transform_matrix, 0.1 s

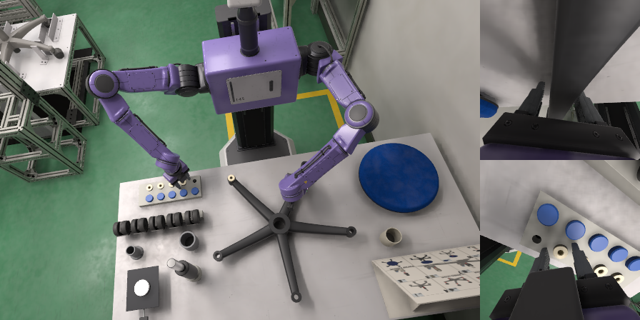R 320 -363 35, 0 0 -100, 64 -77 0, 46. L 395 134 27, -47 32 -83, -56 -83 0, 58. Base. Camera 862 -68 1211, -45 -3 -89, 13 99 -9
right matrix: 0.766 0.643 0.003 0.320 0.643 -0.766 0.002 -0.363 0.004 0.000 -1.000 0.035; gripper: 0.046
left matrix: 0.684 -0.562 -0.465 0.395 -0.465 -0.827 0.316 0.134 -0.562 0.000 -0.827 0.027; gripper: 0.058
base: 0.000 0.000 0.000

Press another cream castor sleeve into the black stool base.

right matrix: 0.766 0.643 0.003 0.320 0.643 -0.766 0.003 -0.363 0.004 0.000 -1.000 0.035; gripper: 0.006
left gripper: 0.018
